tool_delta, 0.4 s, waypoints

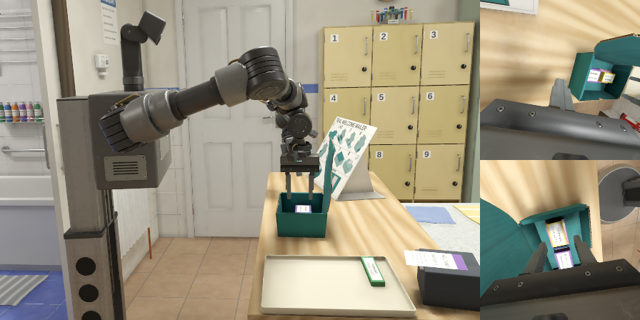R 167 359 1222, 0 100 0, -99 0 15, 52. L 200 355 1485, 15 91 -40, -14 -38 -92, 0. Base. Camera 472, -1 20 98, 100 3 0

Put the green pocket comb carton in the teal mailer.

R651511488500500500500 L500501500500500500500 B500500500
